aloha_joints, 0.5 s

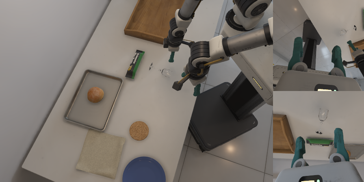R joints 9 31 -6 136 7 10 4, 337 -259 192, 5 -4 -100, 42 91 -2, 72. L joints -27 18 3 108 -1 54 30, 403 -13 361, 0 0 -100, 0 -100 0, 72. Torso joints 767. Camera 695 241 1104, -12 -39 -91, -91 42 -6
[-0.463, 0.320, 0.052, 1.882, -0.021, 0.940, 0.525, 1.00, 0.154, 0.537, -0.105, 2.367, 0.125, 0.181, 0.071, 1.00, 0.767]

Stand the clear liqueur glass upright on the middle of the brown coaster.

[-0.464, 0.319, 0.052, 1.883, -0.021, 0.941, 0.525, 1.00, 0.056, 0.877, -0.074, 2.248, 0.365, -0.084, 0.343, 1.00, 0.767]
